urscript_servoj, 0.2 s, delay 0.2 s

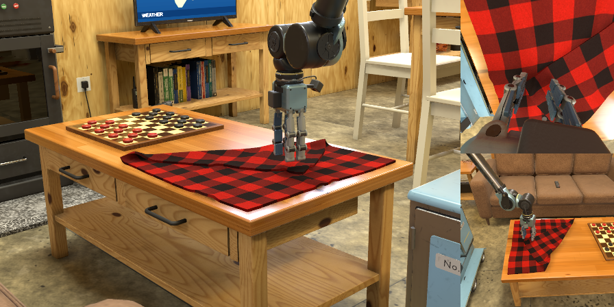R joints 104 51 147 1 90 -84, 85 -705 511, 0 -1 -100, -34 -94 1, 50. Camera 1083 277 903, -62 -74 -27, -76 65 -3
servoj([1.8088, 0.8831, 2.5696, 0.0151, 1.5685, -1.4649])
rq_move(149)

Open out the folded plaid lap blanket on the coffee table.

servoj([1.8001, 0.8734, 2.5600, 0.0160, 1.5674, -1.4562])
